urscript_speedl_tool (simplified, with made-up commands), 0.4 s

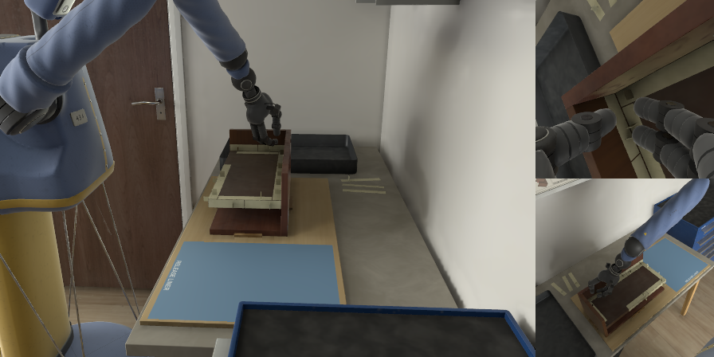R 17 448 1663, 35 81 47, -49 59 -65, 16, tips 0 -20 176, 15 18 178, -15 19 178. Base. Camera 649, 0 34 94, 100 0 0

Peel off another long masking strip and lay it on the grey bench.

speedl(in_tool([-0.003, 0.006, 0.057, 0.00, 0.01, -0.01]), a=5)
rq_move(229)
set_thumb([0.000, 0.000, 0.000])
set_index([0.000, 0.000, 0.000])
set_middle([0.000, 0.000, 0.000])
set_base([0.000, 0.000, 0.000])
